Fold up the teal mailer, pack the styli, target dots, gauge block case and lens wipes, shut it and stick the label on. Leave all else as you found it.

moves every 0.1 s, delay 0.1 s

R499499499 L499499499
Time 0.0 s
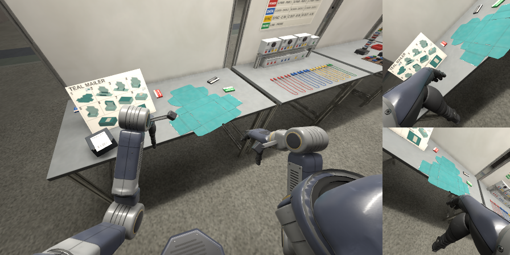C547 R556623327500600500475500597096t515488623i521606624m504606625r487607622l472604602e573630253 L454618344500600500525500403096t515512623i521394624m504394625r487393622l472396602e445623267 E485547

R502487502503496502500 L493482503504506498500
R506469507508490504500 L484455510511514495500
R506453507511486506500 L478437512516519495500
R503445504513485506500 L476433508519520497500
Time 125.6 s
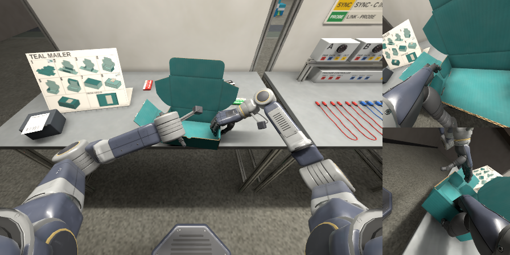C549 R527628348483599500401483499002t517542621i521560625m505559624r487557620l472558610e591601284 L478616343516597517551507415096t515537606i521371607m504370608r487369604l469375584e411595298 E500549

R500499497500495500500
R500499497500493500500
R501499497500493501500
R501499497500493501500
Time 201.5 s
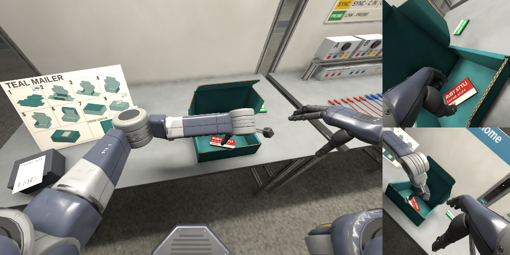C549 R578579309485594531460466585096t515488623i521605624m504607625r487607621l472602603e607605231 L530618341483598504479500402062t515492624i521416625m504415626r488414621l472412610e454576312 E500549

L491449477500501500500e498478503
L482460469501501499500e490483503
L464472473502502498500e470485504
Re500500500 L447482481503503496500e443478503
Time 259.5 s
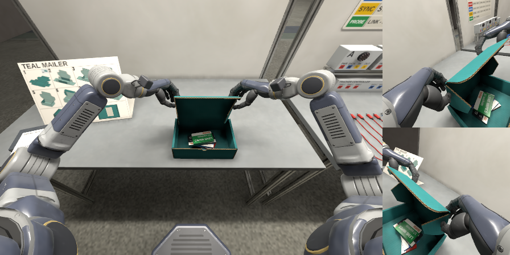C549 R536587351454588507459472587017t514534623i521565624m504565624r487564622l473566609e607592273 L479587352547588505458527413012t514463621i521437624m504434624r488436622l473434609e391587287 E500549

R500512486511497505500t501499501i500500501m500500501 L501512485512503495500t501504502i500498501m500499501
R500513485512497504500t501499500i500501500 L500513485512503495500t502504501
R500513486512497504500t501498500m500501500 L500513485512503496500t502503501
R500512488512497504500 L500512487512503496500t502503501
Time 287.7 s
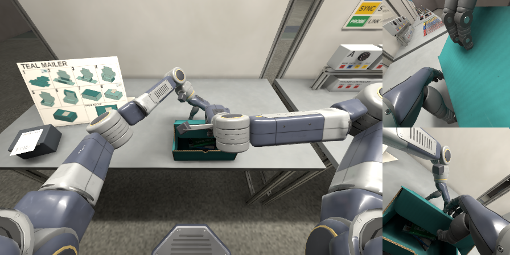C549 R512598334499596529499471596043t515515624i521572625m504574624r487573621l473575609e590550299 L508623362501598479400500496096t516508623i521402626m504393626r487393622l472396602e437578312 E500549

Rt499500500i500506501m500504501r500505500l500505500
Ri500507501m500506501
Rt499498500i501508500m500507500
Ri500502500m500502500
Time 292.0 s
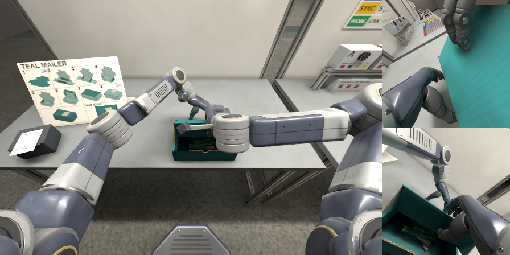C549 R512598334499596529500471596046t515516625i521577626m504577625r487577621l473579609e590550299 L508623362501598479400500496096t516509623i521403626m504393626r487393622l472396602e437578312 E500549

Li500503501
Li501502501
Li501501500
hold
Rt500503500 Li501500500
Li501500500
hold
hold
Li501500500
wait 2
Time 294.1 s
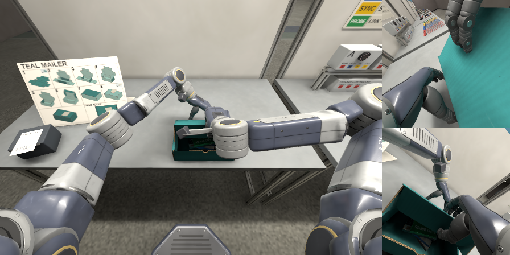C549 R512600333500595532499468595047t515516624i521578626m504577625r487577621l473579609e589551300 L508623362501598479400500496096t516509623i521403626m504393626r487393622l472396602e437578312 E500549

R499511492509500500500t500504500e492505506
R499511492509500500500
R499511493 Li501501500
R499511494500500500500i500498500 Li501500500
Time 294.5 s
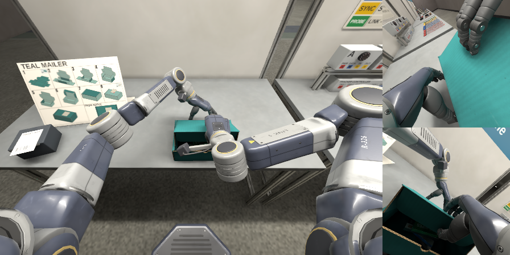C549 R512604330500590544500456590047t515516625i521578626m504578625r487577621l473579609e586553303 L508623362501598479400500496096t517509623i521403627m504393626r487393622l472396602e437578312 E500549

R499510495494500500500
R499509496491500500500i500498499m500498500
R499506497493500500500i500498499m500497500 Li501500500
Rt501505499 Li501499500
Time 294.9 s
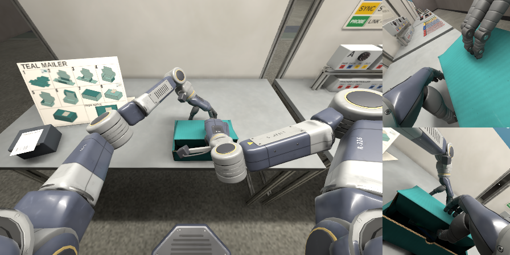C549 R512607328500593537500463593048t515515625i521577625m504579625r487577621l473579609e586555303 L508623362501598479400500496096t517509623i521403626m504393626r487393622l472396602e437578312 E500549

Rt501506499
Rt501507499i500498500m500496500
Rm500498500r500496500l500496500 Li501499499
Rt501510499i500497500 Li501498499
hold
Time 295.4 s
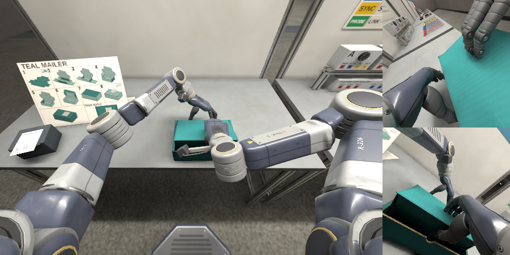C549 R512607328500593536500464593049t515515625i521577625m504579625r487576621l473578609e586555303 L508623362501598479400500496096t517509623i521402626m504393626r487393622l472396602e437578312 E500549

Rt501509499
Li501499500
Li501500500
hold
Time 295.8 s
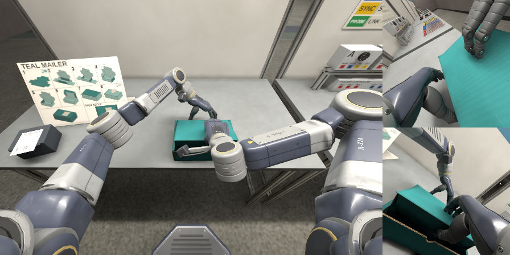C549 R512607328500593536500464593048t515516625i521577625m504579625r487574621l473575609e586555303 L508623362501598479400500496096t517509623i521402626m504393626r487393622l472396602e437578312 E500549

hold
Li501501501
hold
Li500501500
Li500500499
Li501499499
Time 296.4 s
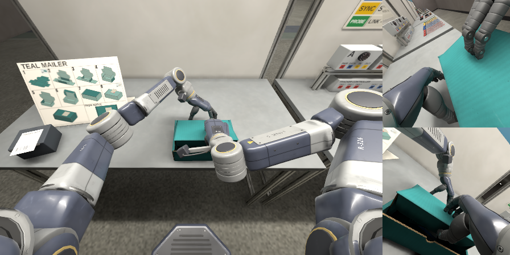C549 R512607328500593536500464593048t515516625i521577625m504579625r487574621l473575609e586555303 L508623362501598479400500496096t517509623i521403626m504393626r487393622l472396602e437578312 E500549

Rt500508499
Li501499500
Li501500500
hold
Li501501501
Li501502501
Li501503501
Li501502500
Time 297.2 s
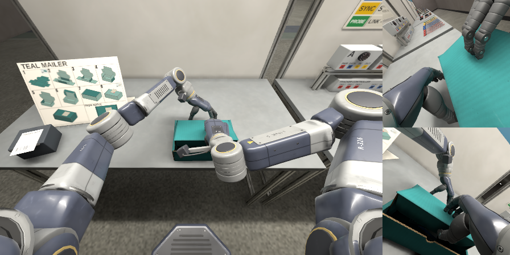C549 R512607328500593536500464593048t515516625i521577625m504579625r487574621l473575609e586555303 L508623362501598479400500496095t517509623i521403626m504393626r487393622l472396602e437578312 E500549

hold
Li501501500
Li500502501
Li500501501
hold
Li501501500
Li501500500
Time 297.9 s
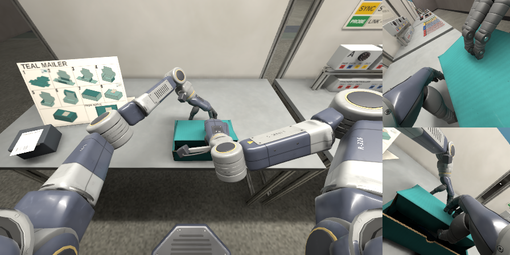C549 R512607328500593536500464593048t515516625i521577625m504579625r487574621l473575609e586555303 L508623362501598479400500496095t517509623i520403627m504393626r487393622l472396602e437578312 E500549

Li501498499
hold
Li501498499
hold
Li501499500
Lt502500500
Li501501501
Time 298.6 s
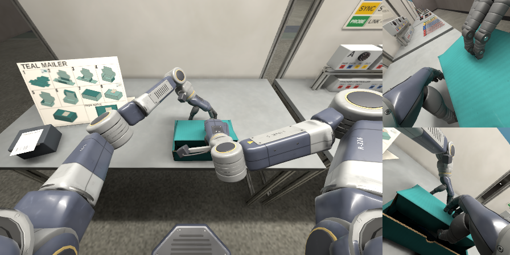C549 R512607328500593536500464593048t515516625i521577625m504579625r487574621l473575609e586555303 L508623362501598479400500496096t517509623i521402626m504393626r487393622l472396602e437578312 E500549

Li501500500
hold
hold
Li501499500
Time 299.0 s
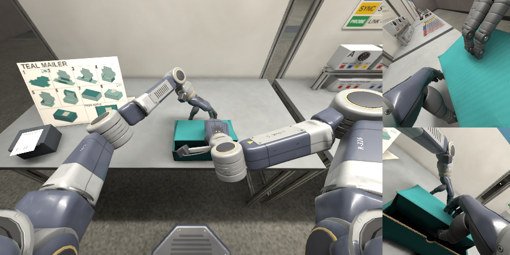C549 R512607328500593536500464593048t515516625i521577625m504579625r487574621l473575609e586555303 L508623362501598479400500496096t517509623i521402626m504393626r487393622l472396602e437578312 E500549

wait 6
Li501499499
Li501498499
hold
Li501500501
Li501502501
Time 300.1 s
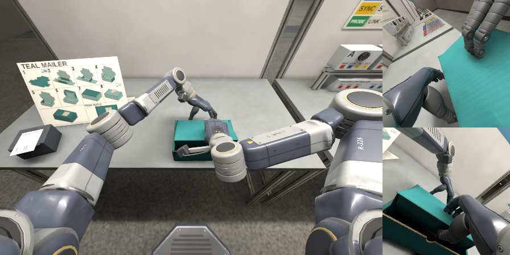C549 R512607328500593536500464593048t515516625i521577625m504579625r487574621l473575609e586555303 L508623362501598479400500496096t517509623i521401626m504393626r487393622l472396602e437578312 E500549

Li501501500
Li501499499
hold
Li501499500
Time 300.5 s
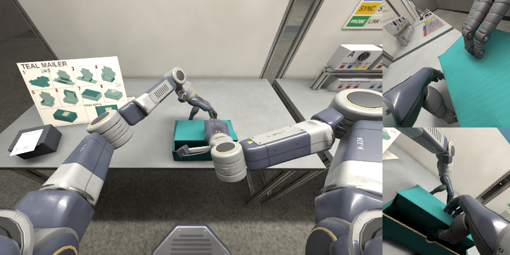C549 R512607328500593536500464593048t515516625i521577625m504579625r487574621l473575609e586555303 L508623362501598479400500496096t517509623i521402626m504393626r487393622l472396602e437578312 E500549

Li501501501
hold
Li501501500
Li501500500
hold
Li501499500
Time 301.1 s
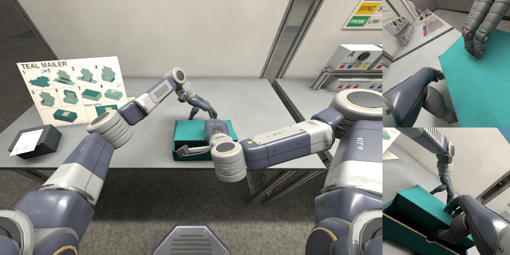C549 R512607328500593536500464593048t515516625i521577625m504579625r487574621l473575609e586555303 L508623362501598479400500496096t517509623i521402626m504393626r487393622l472396602e437578312 E500549

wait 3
Li501499499
hold
Li501498499
Li501499500
Rt502508499
Rt501506499i500498500m500498500 Li500501501
R499500496498500500500t500502500i500499500m500499500r500499500 Li500503501
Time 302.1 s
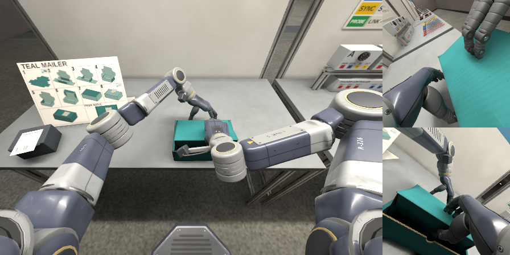C549 R512607328500593536500464593048t515516625i521577625m504579625r487574621l473575609e586555303 L508623362501598479400500496096t517509623i521401626m504393626r487393622l472396602e437578312 E500549

R499500494497500500500t500499500i500501500m500501500r500501500l500501500e501496500 Li501502500
R499501492495500500500t500498500i500502500m500502500r500502500l500503500
R500501492493500500500t500501500i500500499m500500499l500502500 Li500493499
R500501492491500500500t500501500i500500499m500500499r500501500l500502500 Lt499501501i500491499
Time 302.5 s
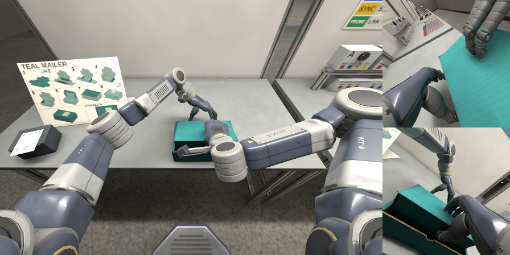C549 R512608326500594533500467594056t515511625i521581625m504583625r487577622l473577609e586555303 L508623361501598479400500496095t518509623i521404626m504393626r487393622l472396602e437578312 E500549

R500502493491500500500t500495500i500505500m500505500r500509500l500509500 Lt497503501
R499504493491500501500t500492500i500510501m500509501r500512500l500511500 Lt497503500i500497499
R499505493491500501500t500495500i500507501m500506501r500509500l500509499
R500506494491500500500t500496500i500507500m501506500r500505500
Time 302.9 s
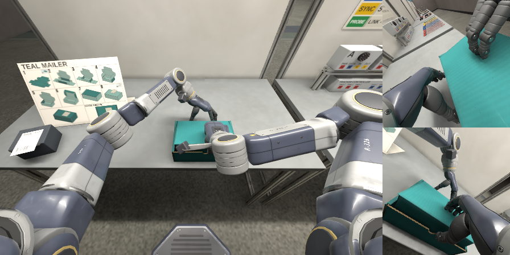C549 R512609323500598521500479598066t515507625i521587625m504589625r487586622l473586610e588556302 L508623361501598479400500496096t516512623i521396625m504393626r487393622l472396602e437578312 E500549

R500507495492500500500i500502500m501504500l500503499
R499509495495500500500t500499500i500499500e501503499
R499509495497500500500i500498500m500499500e500502500 Le502499501
R499508496
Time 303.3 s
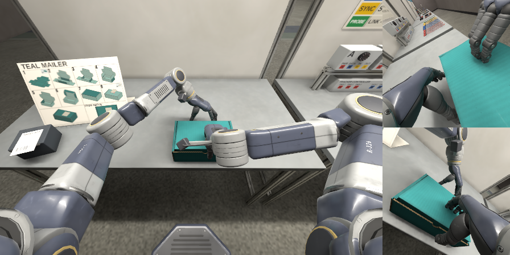C549 R512611321500599510500490599076t515503625i521592625m504596625r487590622l473591609e589556301 L508622361501598479400500496096t515512623i521394624m504393626r487393622l472396602e437578312 E500549

R499508497m500496500
Rm500495500
R500500499m500495501 L499498501
R500491499m500494501 L497494509500499500500
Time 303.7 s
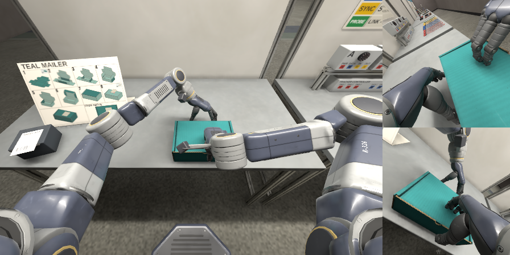C549 R511614320500600510500490600076t515503625i521591625m504596625r487590622l473592608e588558302 L508623361501598479400500496096t515512623i521394624m504393626r487393622l472396602e437578312 E500549

R502480499m500494501 L493487516500498500500
R510474500500497500500m500497500 L484470513
R520473502501494500500m500499500e531487474 L476456505501499500500
R533473504502491500500e550489454 L470454497503496499500
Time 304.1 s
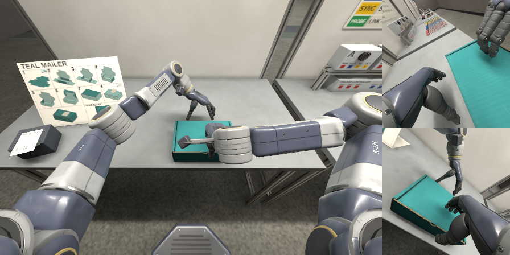C549 R514607320500600509498491600072t515503625i521591625m504590626r487590622l473592608e592555299 L505616367501598479400500494096t515512623i521394624m504393626r487393622l472396602e440573313 E500549

R543474505503489500500m500501500e557498436 L467460490504493498500
R543476505503489501500e549506433 L465469484505489498500e444503487
R539479505502490501500 L466477479506487497500e442507479
R540481504502491500500 L463481475507485496500e442508473
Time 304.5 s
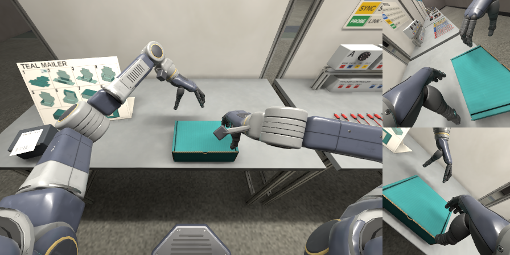C549 R530596322498599512483488598072t515503625i521591625m504590626r487590622l473592608e613553274 L491599364505599486401503484096t515512623i521394624m504393626r487393622l472396602e419570310 E500549

R546483500503492500500 L459478472508483496500
R552485497504493501500 L456476469509482496500
R555487494505493502500 L455477468509482496500
R555489491506493501500 L455482467508483496500e458510451
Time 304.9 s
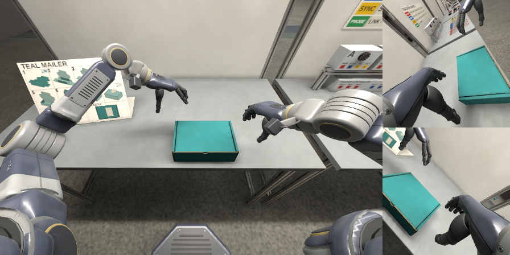C549 R550588323495599516471483594072t515503625i521591625m504590626r487590622l473592608e623562245 L474590353513599501409512460096t515512623i521394624m504393626r487393622l472396602e394574294 E500549

R552489488505494501500 L454488466505484496500
R545487481506494502500e486542463 L453492465503485497500
R534484467509494503500e477559471 L453494465503485497500
R522486465509495503500e475553482 L454495464502485497500
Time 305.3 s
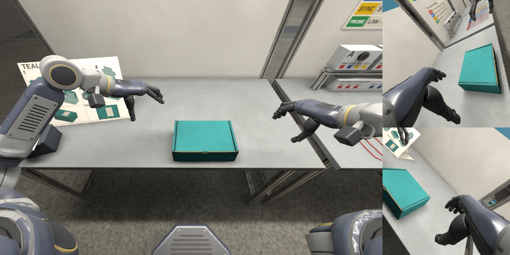C549 R572583318489596524463474589072t515503625i521591625m504590626r487590622l473592608e619579223 L453583340517598515423522440096t515512623i521394624m504393626r487393622l472396602e378580272 E500549

R509493479e487526494 L454495464502485497500
L453496465502485498500
R499501500 L453496465502485498500
L453495465503486497500
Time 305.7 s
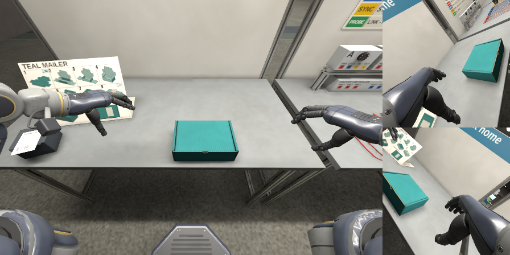C549 R578579310485594532461465585072t515503625i521591625m504590626r487590622l473592608e612593219 L433581325517596523441529425096t515512623i521394624m504393626r487393622l472396602e373588246 E500549

L454495464503486497500e519531462
L463496470502488498500e520531484
L481498485e511516498
L494500497
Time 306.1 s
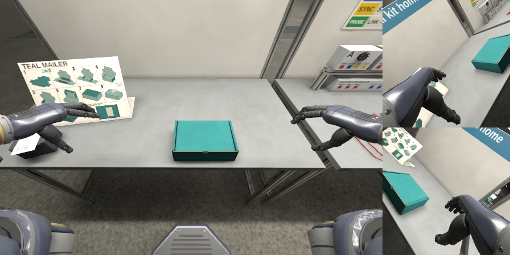C549 R578579310485594531460466585072t515503625i521591625m504590626r487590622l473592608e612593219 L414579311515594532460535416096t515512623i521394624m504393626r487393622l472396602e380601230 E500549

hold
hold
hold
hold
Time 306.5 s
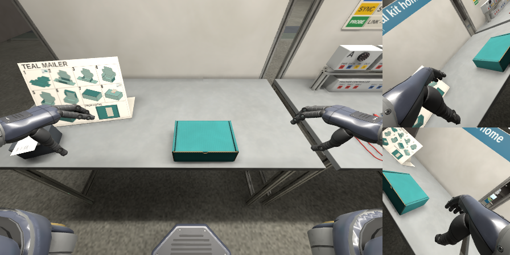C549 R578579310486594531460466585072t515503625i521591625m504590626r487590622l473592608e612593218 L413579310515594531460535415096t515512623i521394624m504393626r487393622l472396602e381602229 E500549

B493503509
B480508526
B467513543
B457516554
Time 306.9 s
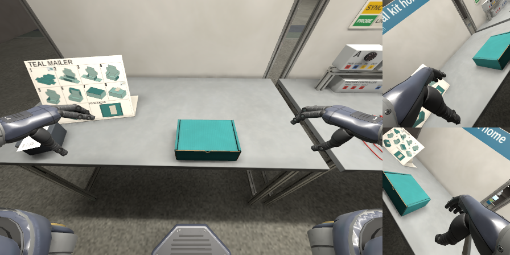C549 R578580309485594530461466585072t515503625i521591625m504590626r487590622l473592608e611593216 L413579310514594530460534415096t515512623i521394624m504393626r487393622l472396602e380602227 E500549

B453517559
B456516556
L503500502 B465513546
B477508530
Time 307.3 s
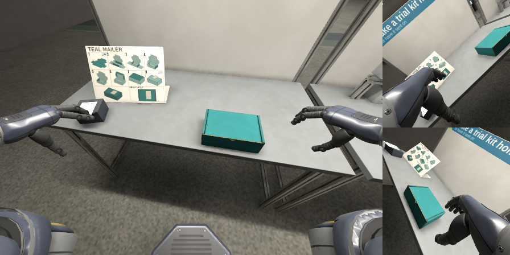C548 R578579310486594531460466585072t515503625i521591625m504590626r487590622l473592608e613593220 L413579310515594532460535415096t515512623i521394624m504393626r487393622l472396602e382602231 E500549

B491503512
hold
R502502504500500500500
hold
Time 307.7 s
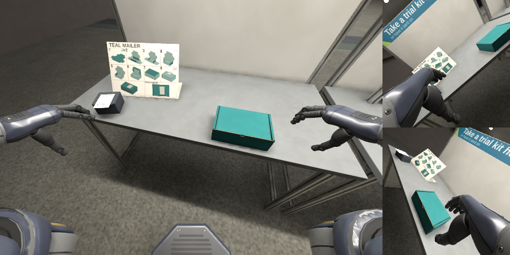C548 R578579310486594531461466585072t515503625i521591625m504590626r487590622l473592608e612593219 L413579311515594531460535415096t515512623i521394624m504393626r487393622l472396602e381602231 E500549

hold
hold
hold
R500500500
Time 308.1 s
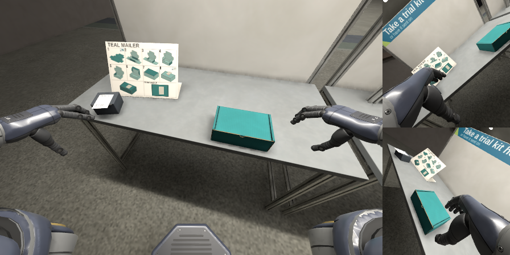C549 R578579310486594531460466585072t515503625i521591625m504590626r487590622l473592608e612593219 L413579310515594531460534415096t515512623i521394624m504393626r487393622l472396602e381602230 E500549

hold
hold
L488511517508495499500t500490501i500505501m500505499r500505500l500503502e523533515
L476523534516490497500t500483501i500512501m500512499r500512500l501509505e547557523
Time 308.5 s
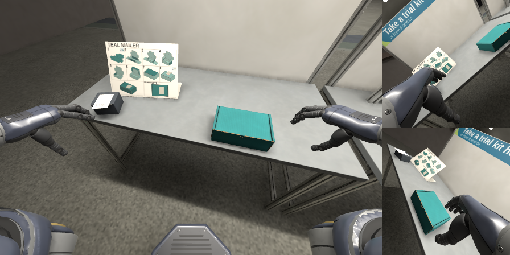C549 R578579310486594531460466585072t515503625i521591625m504590626r487590622l473592608e612593218 L413579310515594531460534415096t515512623i521394624m504393626r487393622l472396602e381602230 E500549

L473529541518488496500t500485501i500512501m500512500e555554514
L473528542518487497500t500487500i500509499m500513500r500510499l500509504
L473528541519487497500t500487500i500509499m500513500r500511500l500509503
L473528541520487497500t500487500i500510499m500512500r500511500l500509502
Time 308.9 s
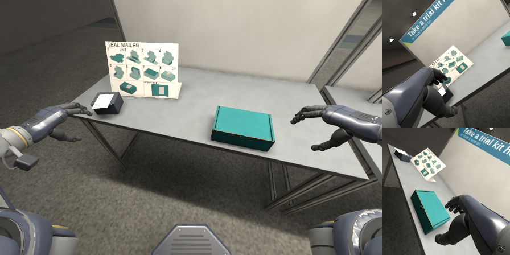C549 R578579310486594531460466585072t515503625i521591625m504590626r487590622l473592608e612593218 L402590328512582555476557421071t515494624i521409626m504407625r487406622l472405607e402624236 E500549

L472528541519487497500t500488500i500512500m500512500r500512500l500513501
L473528542519487497500t500490500i500512500m500512500r500512500l500512500
L473528542520487497500t500497500i500512500m500511500r500512500l500511500
L475528541518487497500t500498500i500505500m500505500r500505500l500504500
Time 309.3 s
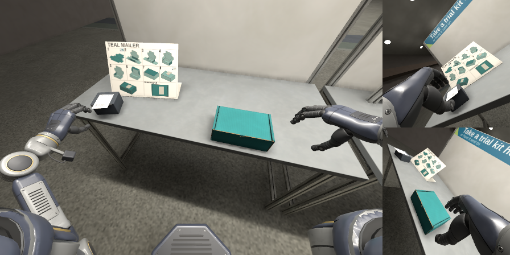C549 R578579310486594531460466585072t515503625i521591625m504590626r487590622l473592608e612593219 L390601348504563577493578437040t515479624i521423625m504424625r487422622l473421609e419632239 E500549

L480526537512490498500t500501500m501500500r500505500l500504500
L487522534506494499500t501490498i500504499m500502499
L492517532503497500500t500498500i500502500m500502500e486494517
L495514529t501491498i500505499m500503500e487494517
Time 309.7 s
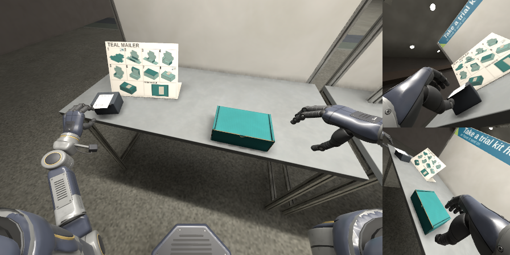C549 R578579310486594531460466585072t515503625i521591625m504590626r487590622l473592608e612593218 L382612365495548588503588452032t515476624i521429625m504429625r487430622l473427609e420632244 E500549

L498508517t500503501i500500501m500500501
hold
L499498499
hold
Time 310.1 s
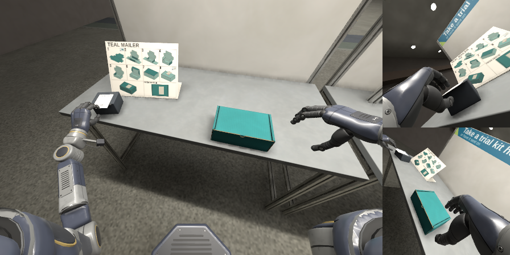C549 R578579310486594531460466585072t515503625i521591625m504590626r487590622l473592608e612593218 L381616373494547588503588453028t515474624i521431626m504431625r487430622l473428609e417630249 E500549

hold
hold
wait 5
L499499509t500497500i500503500m500501500r500503500l500503500
L498499518t500493498i500505499m500502499
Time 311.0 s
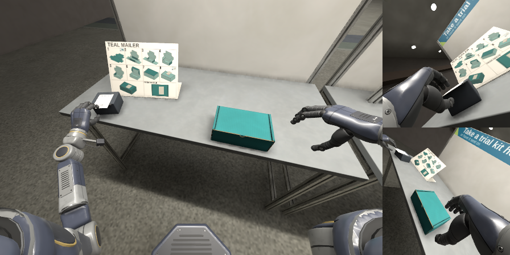C549 R578579310486594531460466585072t515503625i521591625m504590626r487590622l473592608e612593218 L381616373494547588503588453029t515475625i521431626m504430625r487430622l473428609e417630249 E500549

L498500522t500497500i500502500m500501500
L498500520t500501500m500502500
L499499512i500499500
Lt500501500
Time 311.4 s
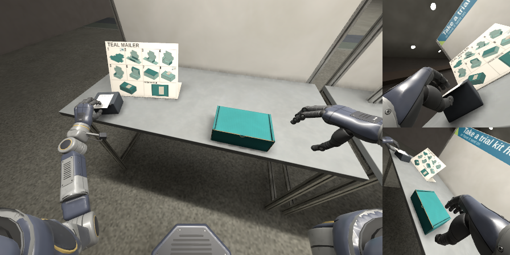C549 R578579310486594531460466585072t515503625i521591625m504590626r487590622l473592608e612593218 L380616382494547588503588453023t515471624i521434626m504432625r487433622l473431609e413628256 E500549

hold
Lt500497500i500504500m500504500r500505500l500504500
Lt500496500i500505500m500505500l500505500
Lt500496500i500505500m500505500r500506500l500505500
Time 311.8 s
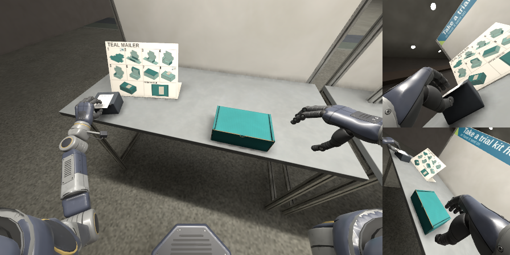C549 R578579310486594531460466585072t515503625i521591625m504590626r487590622l473592608e612593218 L380616383494547588503588453023t515472624i521435625m504434625r487435622l473432609e413627257 E500549

Lt500496500i500505500m500505500r500506500l500505500
Lt500497500i500505500m500505500r500506500l500505500
Lt500497500i500505500m500505500r500506500l500505500
Lt500496500i500505500m500505500r500506500l500505500
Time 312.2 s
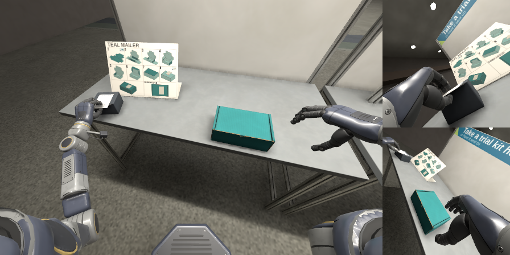C549 R578579310486594531460466585072t515503625i521591625m504590626r487590622l473592608e612593218 L380616383494547588503588453011t515467624i521442625m504441625r487443622l473439609e413627257 E500549

Lt500496500i500505500m500505500l500505500
Lt500496500i500505500m500505500l500505500
Li500503500m500504500
Lt500495498i499503498m500501499r500504500l500505500
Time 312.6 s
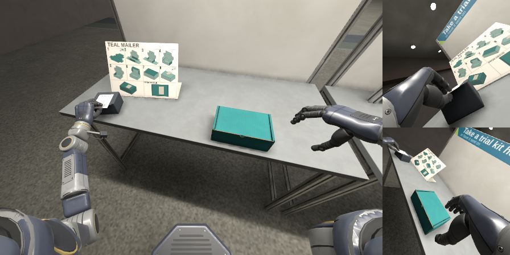C549 R578579310486594531460466585072t515503625i521591625m504590626r487590622l473592608e612593218 L380616383494547588503588453002t515464624i521447626m504447626r487448622l472445609e413627257 E500549

Lt501489496i499505497m500502498
Lt501486494i499507496m500503497r501503499
Lt501487495r501504498
Lt501488496i500507497m501504498l500501500
